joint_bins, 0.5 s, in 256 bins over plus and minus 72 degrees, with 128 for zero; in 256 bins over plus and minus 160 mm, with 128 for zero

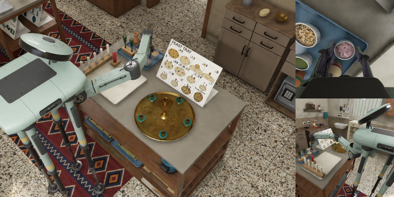R joints 31 100 -97 66 -79 88 -87, 866 22 840, 0 0 -100, -85 -52 0, 56. Torso joints 618. Base. Camera -315 -1086 2377, 46 43 -78, 69 -73 1

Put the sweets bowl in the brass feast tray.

131 135 133 129 133 135 126 100 128 128 128 128
